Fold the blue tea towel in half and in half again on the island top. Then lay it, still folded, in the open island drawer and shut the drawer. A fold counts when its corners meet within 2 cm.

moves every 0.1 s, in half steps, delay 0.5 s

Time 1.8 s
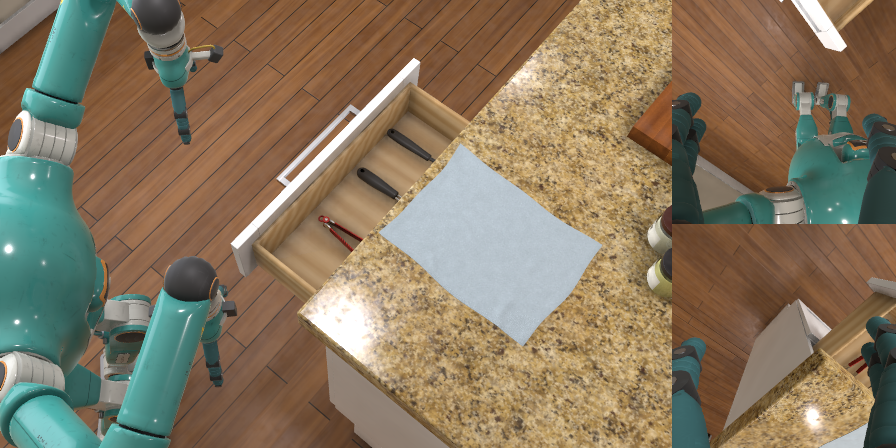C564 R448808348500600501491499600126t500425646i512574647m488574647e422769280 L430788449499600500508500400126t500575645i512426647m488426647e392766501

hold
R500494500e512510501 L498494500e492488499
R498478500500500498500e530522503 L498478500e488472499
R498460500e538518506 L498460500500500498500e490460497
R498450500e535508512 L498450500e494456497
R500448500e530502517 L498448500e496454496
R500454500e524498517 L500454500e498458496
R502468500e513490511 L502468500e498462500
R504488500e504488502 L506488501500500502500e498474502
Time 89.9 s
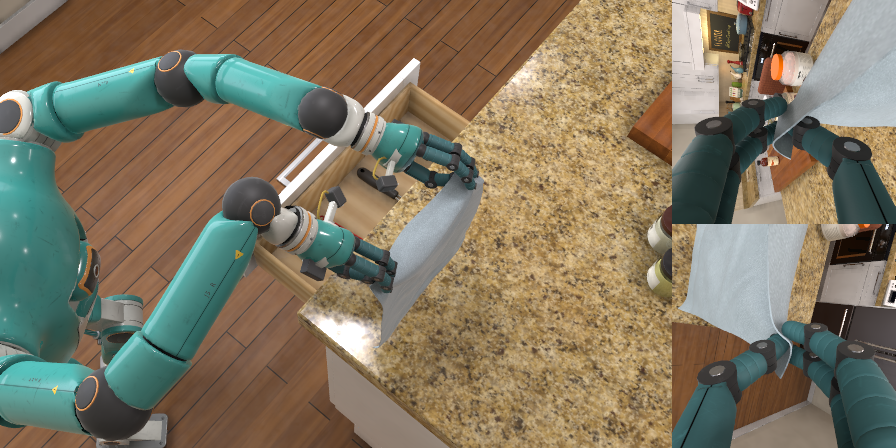C564 R512757353571569487566428479000t500496647i512506647m488506648e428746306 L546760394590536474463593498000t500505647i512494648m488496648e434768444

hold
hold
hold
hold
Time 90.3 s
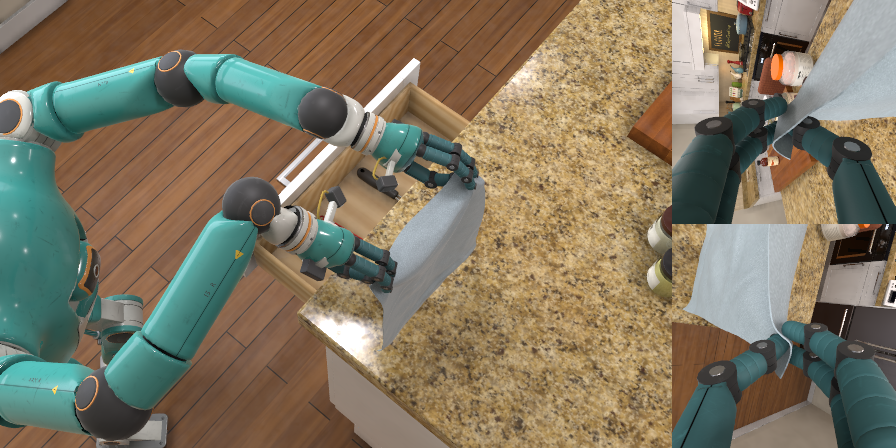C564 R512757353571569487566428479000t500496647i512506647m488506648e428746306 L546760394590536474463593498000t500505647i512494647m488496648e434767444

hold
hold
hold
hold
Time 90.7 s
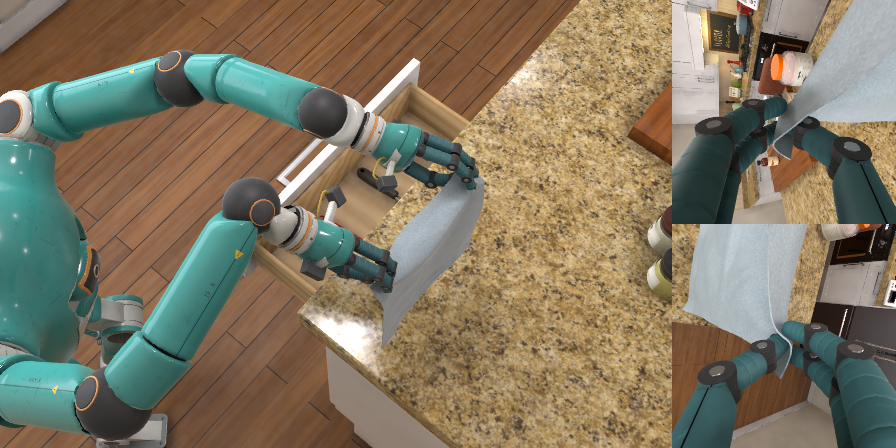C564 R512757353571569487566428479000t500496647i512506647m488506648e428746306 L546760394590536474463593498000t500505647i512494647m488496648e434767444

hold
hold
hold
hold
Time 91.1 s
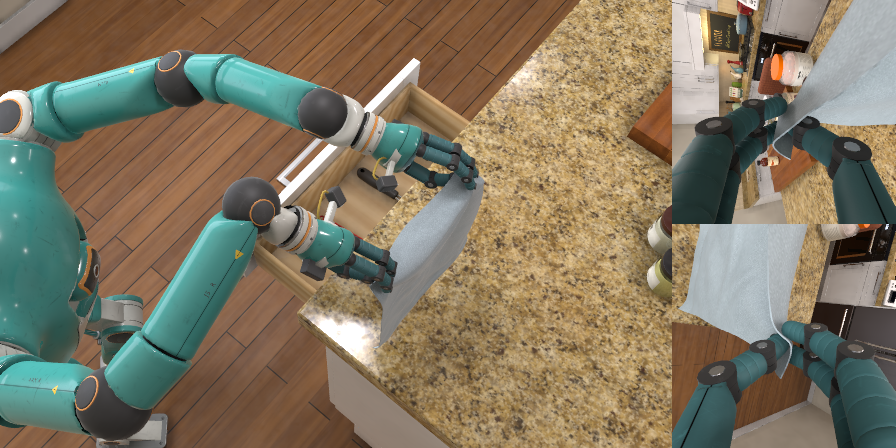C564 R512757353571569487566428479000t500496647i512506647m488506648e428746306 L546760394590536474463593498000t500505647i512494647m488496648e434767444

hold
hold
hold
hold
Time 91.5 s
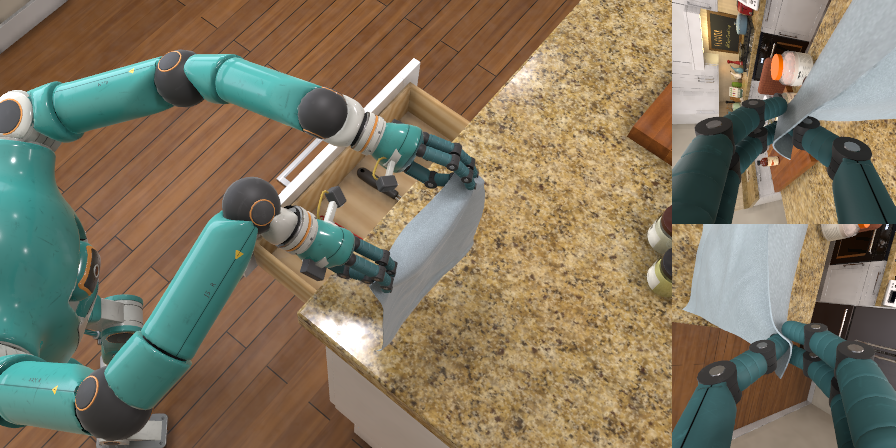C564 R512757353571569487566428479000t500496647i512506647m488506648e428746306 L546760394590536474463593498000t500505647i512494647m488496648e434767444

hold
hold
hold
hold
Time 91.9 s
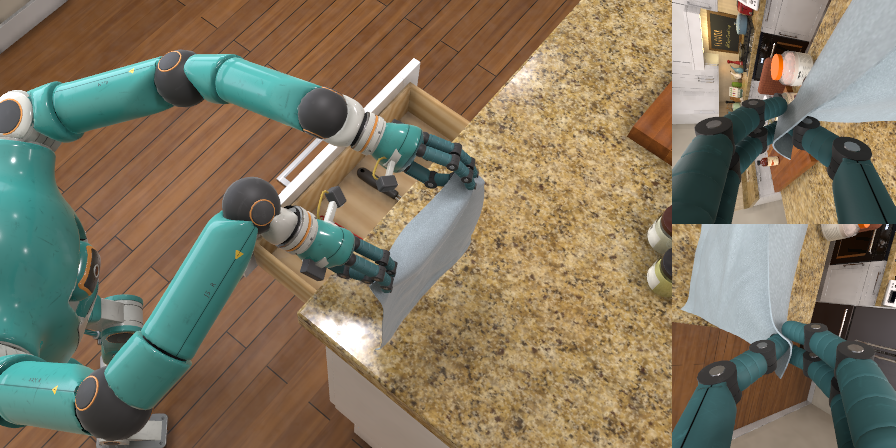C564 R512757353571569487566428479000t500496647i512506647m488506648e428746306 L546760394590536474463593498000t500505647i512494648m488496648e434767444

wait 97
R502500498502502500500 L504508498502502500500
R506500494504506500500 L508516494504502500500
R508502494504508500500 L508520492504502500500
R508504494502506500500 L506518494504502498500
R506504496502504500500 L506518496
R506504496502504500500 L506516496502500500500
R506506496502504500500 L506516494502500500500
R504506496 L504516496
R504508496 L504514498
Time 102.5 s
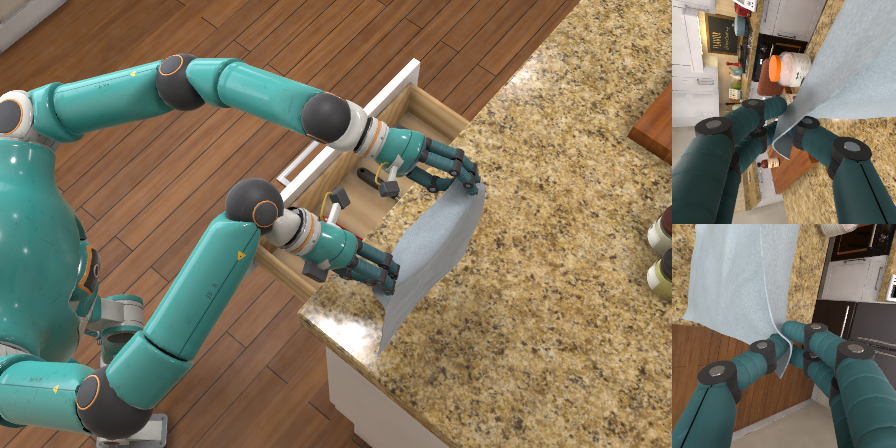C564 R513758352571569486565428475000t500496647i512506647m488506648e429746307 L547763393590536474463593501000t500505647i512494648m488496648e434769443

R504508496 L504512498
R502510498 L502512496
R502512498 L502512496502500502500
R502514498 L502510500
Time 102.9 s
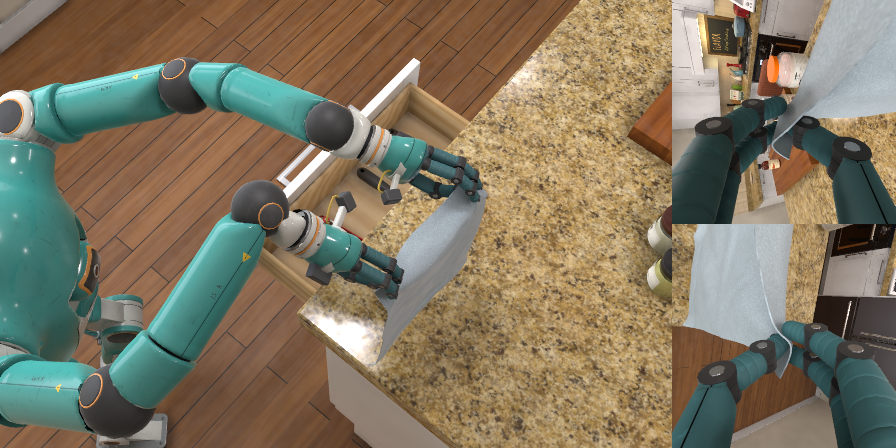C564 R515759351570570485565429472000t500496647i512506647m488506648e429747307 L548766392590536474464593503000t500505647i512494648m488496648e435770443

R498518500 L500510500502500504500
R489524511 L491518511505500514500
R477532519e495498490 L479524519507500524500
R469534524 L471526528508500528500
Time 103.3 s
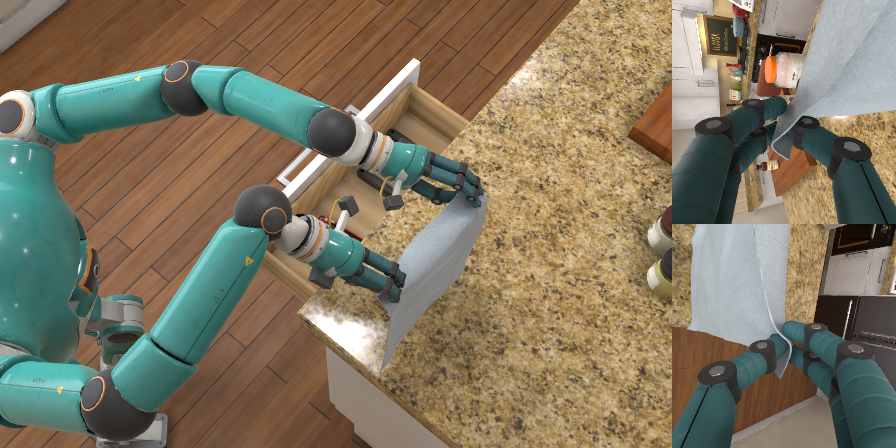C564 R515760350570570485564429472000t500496647i512506647m488506648e429748306 L549769391590536474464593503000t500505647i512494648m488496648e435772443

R465532528 L469528528507500526500
R464532530 L467528528507500524500
R462532532 L468528530507500524500
R460530534 L466526530505500520500
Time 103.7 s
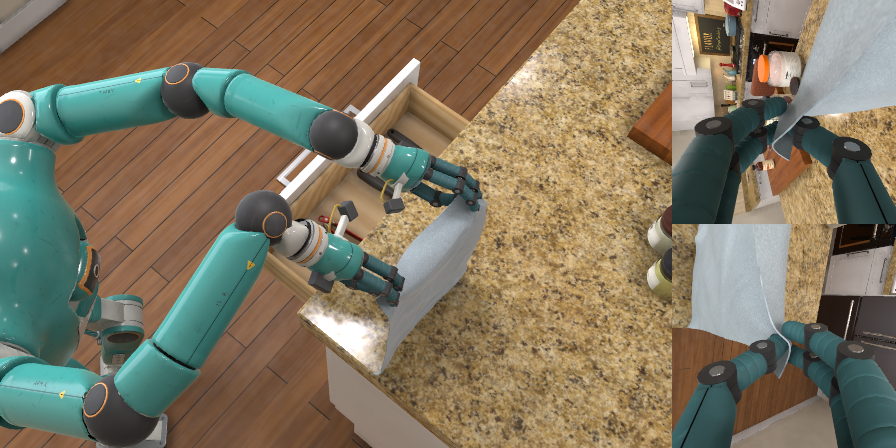C564 R515765351570570485565429472000t500496647i512506647m488506648e430749304 L548773392588541475459591505000t500505647i512494648m488496648e435772442

R458530534 L464528530503500514500
R460534532 L464534530
R464538530 L466538530
R465540528e503500510 L465540528
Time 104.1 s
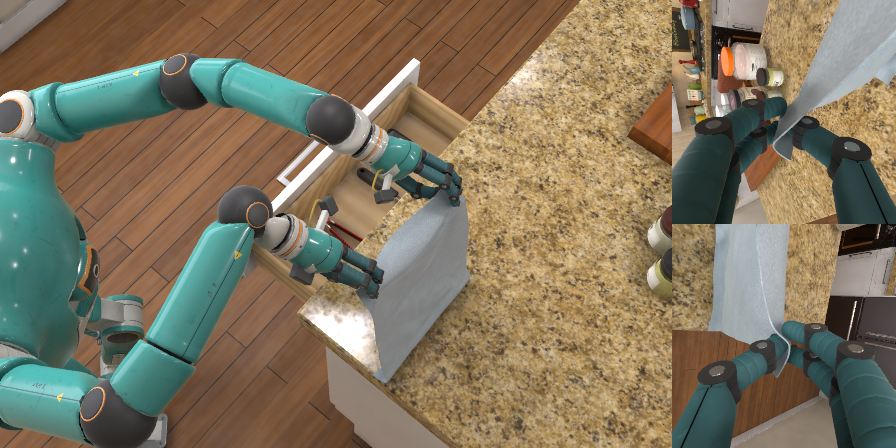C564 R507772356570569485564429472000t500496647i512506647m488506648e429749303 L541779398578558478442581510000t500505647i512494648m488496648e435771446

R465542528502500500500e503498512 L465540526500502502500
R465542528 L467540526
R467542526 L469540526
R469542526500504502500 L469544526498500502500
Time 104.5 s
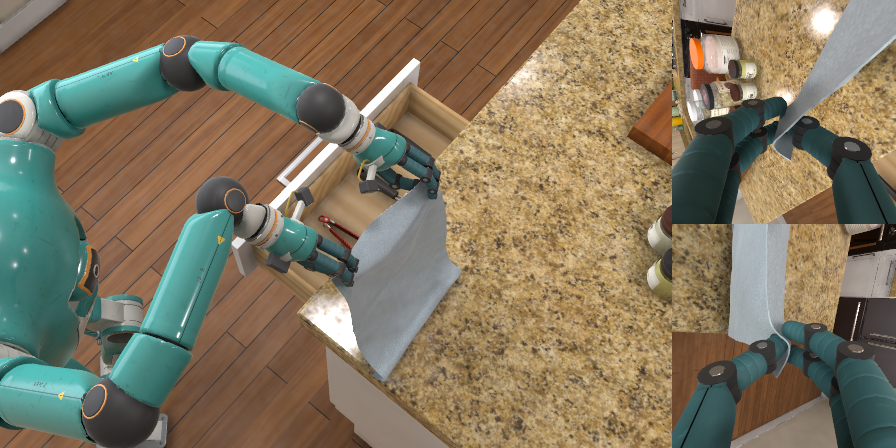C564 R498779364570569485564429472000t500496647i512506647m488506648e430749304 L533785404572566479434575512000t500505647i512494648m488496648e433771457

R469538528502512500500 L469538526494500502500
R467536528504522498500 L469536526488502503500
R469536528506528498500 L469536528484502505500
R475536525508532498500e509504558 L473536526484502505500
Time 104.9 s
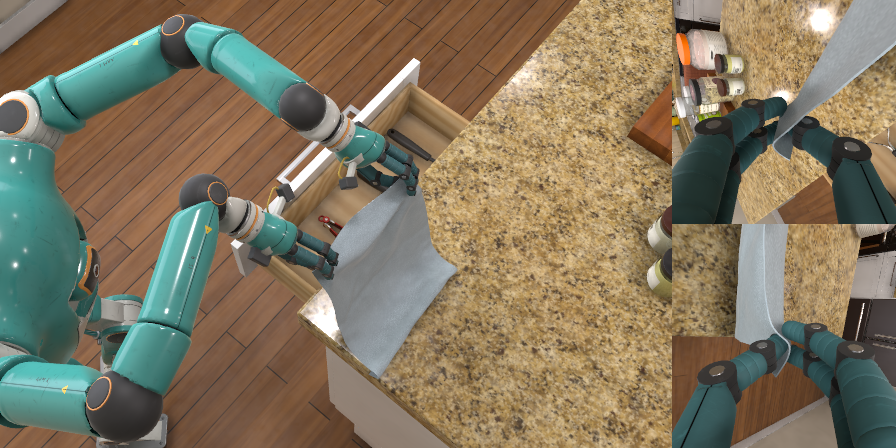C564 R491788370571569485564428472000t500496647i512506647m488506648e431749306 L526794410572566479435575512000t500505647i512494648m488496648e430775471

R479536521508536498500e507506558 L477536521484502505500
R481534517508534498500e507510554 L481534517484502505500
R485534515506530498500 L485532515484504505500
R491532511506528496500 L489532511486504507500
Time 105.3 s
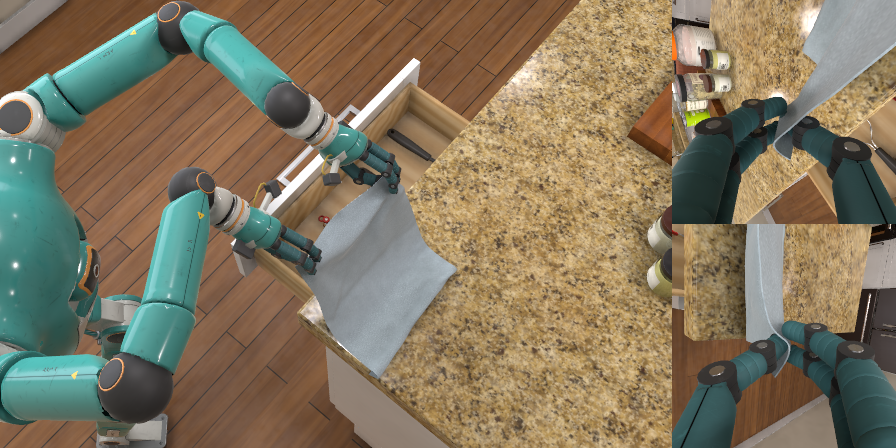C564 R484797376569569480561429465000t500496647i512506647m488506648e433750314 L519803416571566476434574509000t500505647i512494648m488496648e426780482

R492530508506526496500 L492530508486502507500
R496518504504516498500 L496518504
R498506502 L498508502
hold
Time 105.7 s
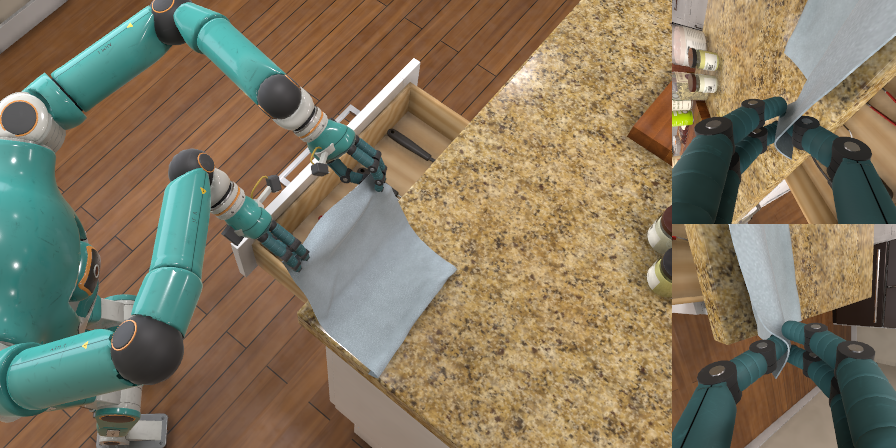C564 R479805380564569467548430447000t500496647i512507647m488506648e435752326 L513810421569565467431573501000t500505647i512494648m488496648e421786491

L500500500
hold
hold
hold
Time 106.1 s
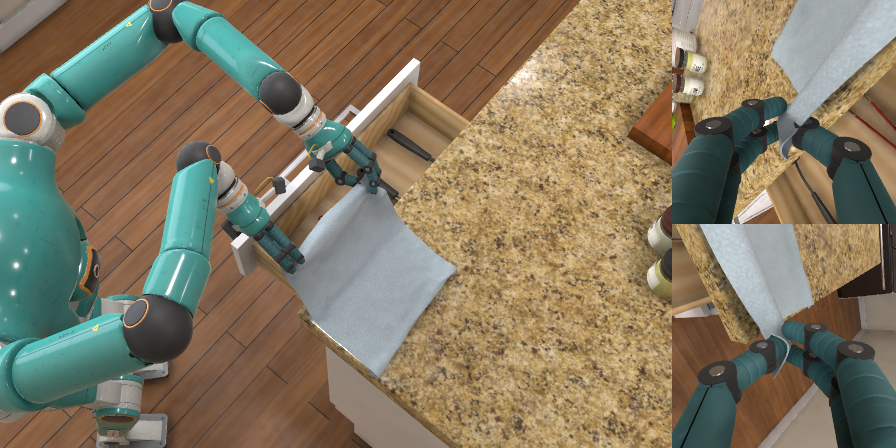C564 R477811382559569459536431437000t500496647i512507647m488506648e437755333 L512816422566564460429570495000t500505647i512494648m488496648e419790495

hold
hold
hold
hold
hold
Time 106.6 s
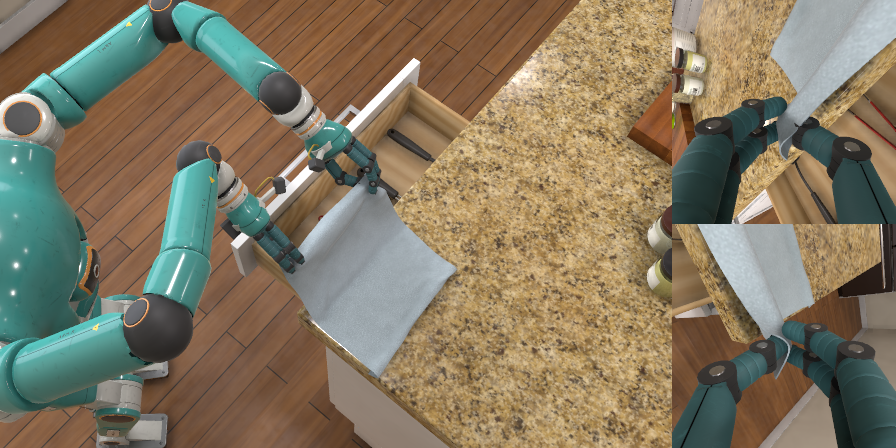C564 R477811382559569459536432437000t500496647i512507647m488506648e437755333 L511816422566564460429570495000t500505647i512494648m488496648e419790495

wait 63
R504476500496484502500 L502476500508500498500
R506450498494470504500 L504452500514498493500
R508438496494468504500t500515492i500489495m500487494 L504440498516498493500
R508440496492468504500t500513493m500488494 L504444498516498495500
R510440497494472502500e482474467 L506442500514498495500
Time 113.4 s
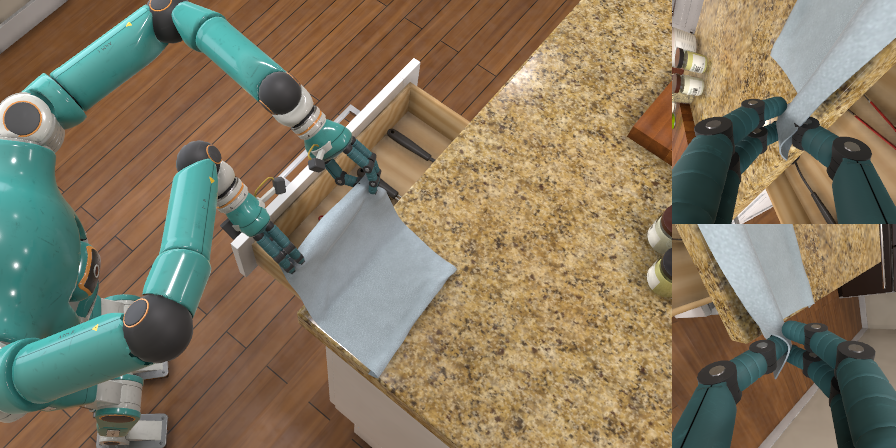C564 R477811382559569459536432437000t500496647i512507647m488506648e437755333 L511816422566564460429570496000t500505647i512494648m488496648e419790495

R510438495494476502500m500488495e480472469 L508440500514498497500
R508434496494478502500e480476471 L508434498512498497500
R510432493496480502500i500490496e482480473 L508432496510498497500
R512430491496482500500 L510432493510498497500
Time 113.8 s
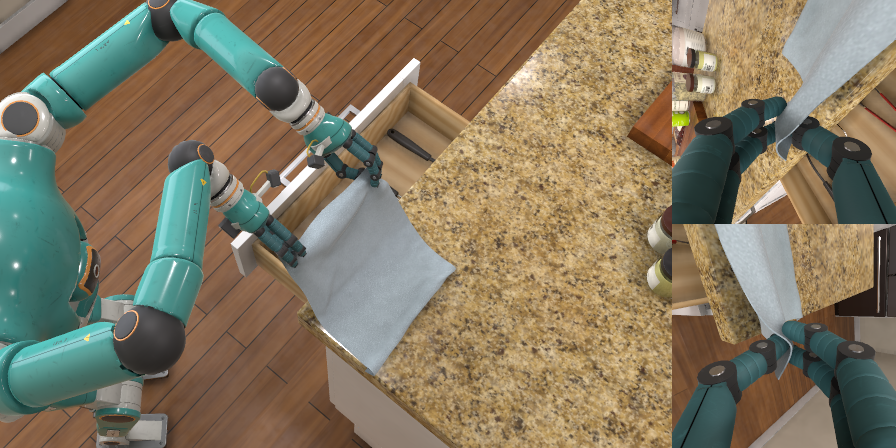C564 R478802382564570467548430446000t500496647i512507647m488506648e435751327 L512808422568565466431573501000t500505647i512494648m488496648e420785493

R511426489496482500500 L511428489508498498500
R511430489496486500500 L511434487506498498500
R511434489498490500500 L511434489506500498500
R510442491 L510442491
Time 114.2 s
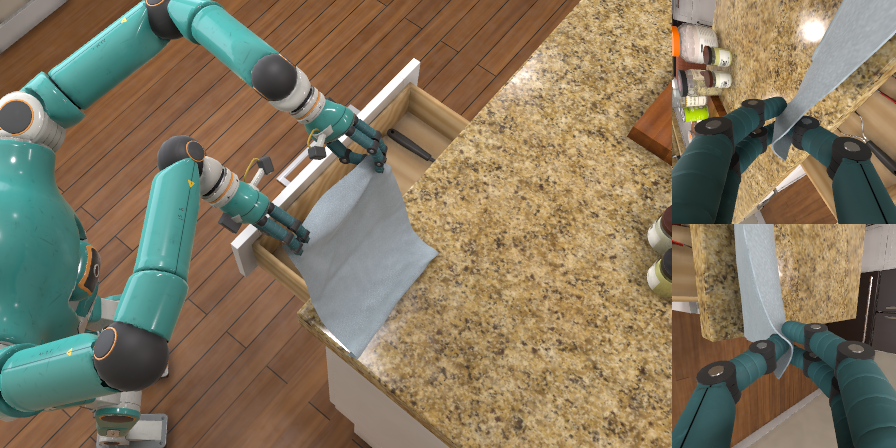C564 R480788381568570477559429460000t500495646i512506647m488506648e431746321 L514794422570566474433574507000t500505647i512494648m488496648e422777487

R510448491 L510450493
R508454494e486484507 L508458494
R506464496 L508464494
R504484498 L504484496
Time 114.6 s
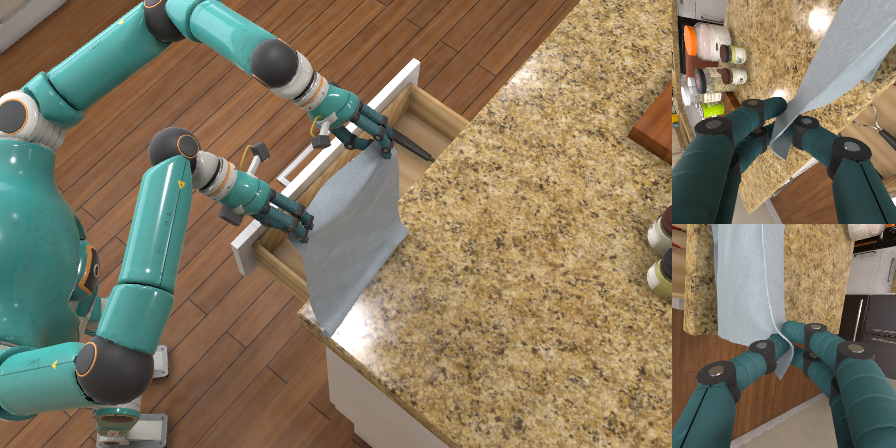C564 R483772379570569484563429470000t500495646i512506647m488506648e428742316 L516780420571567478434574511000t500505647i512494648m488496648e424770480

R504504498 L502506498
R502514500 L504514500
R502516500 L502514500
R500514498 L500516500
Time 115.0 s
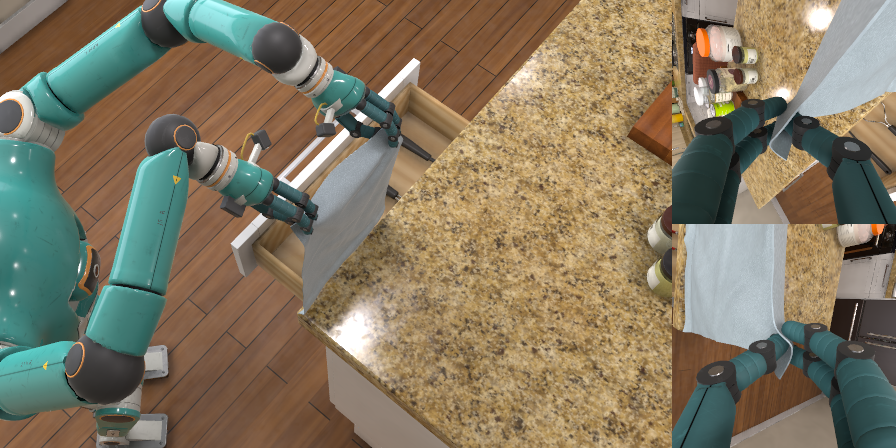C564 R485761377570570485564429472000t500495646i512506647m488506648e425740316 L518769419571567479434574512000t500505647i512494648m488496648e425764472

R502514496 L502516498
R512518491 L512518491
R521524485 L521520483
R529532476 L529528476
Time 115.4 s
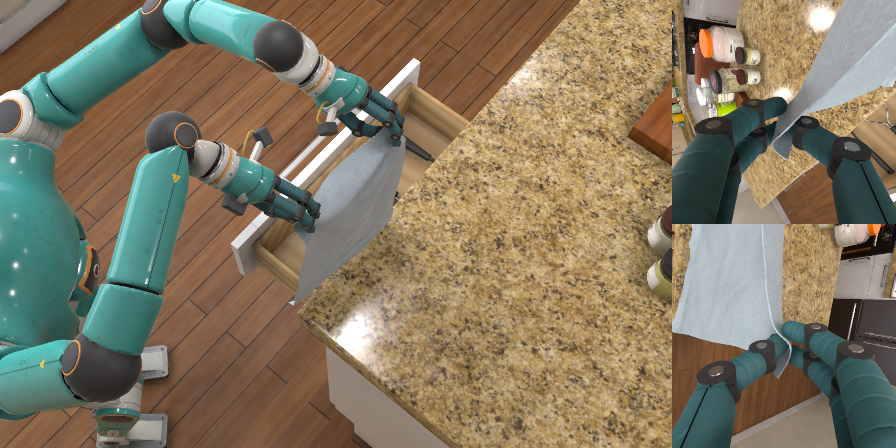C564 R485760377570569485564429472000t500495646i512506647m488506648e425739316 L519768418571567479434574512000t500505647i512494648m488496648e426764471

R534540470 L535536472
R540550466 L540546466
R544558464e512526469 L546554463
R544558464 L546556461
